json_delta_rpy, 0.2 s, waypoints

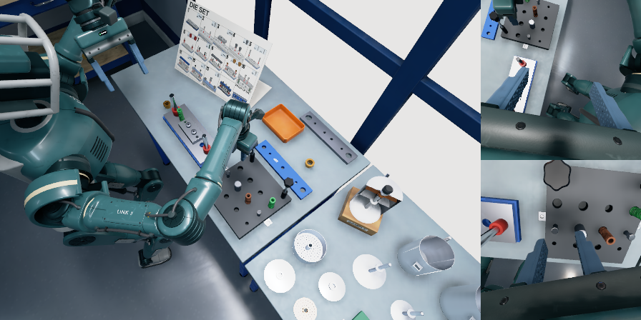R 513 -183 1026, 0 1 -100, 54 -84 -1, 38. L 285 -28 1296, 15 -50 -85, -96 -28 0, 82. Base. Camera 349 -600 1808, 18 44 -88, 93 -38 1

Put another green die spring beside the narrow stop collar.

{"right": {"position": {"x": 21.9, "y": -56.9, "z": -11.1}, "rotation": {"roll": 0.0, "pitch": -0.5, "yaw": -12.0}}, "left": {"position": {"x": 0.1, "y": 0.0, "z": 0.0}}}
